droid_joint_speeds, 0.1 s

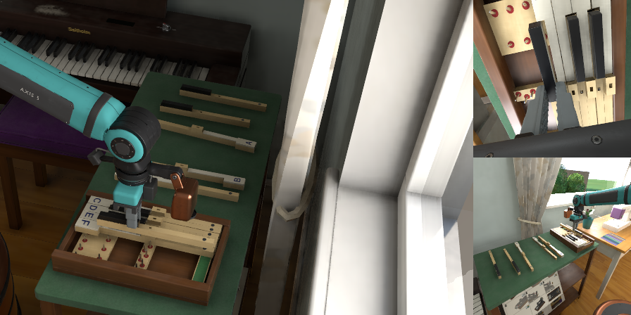R joints 28 5 102 0 73 -7, 625 -300 107, 0 0 -100, 36 93 0, 11. Camera 577 -1300 1137, 18 74 -65, 98 -17 9

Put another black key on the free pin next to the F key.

[0.00, 0.00, 0.00, 0.00, 0.00, 0.00, 1.00]
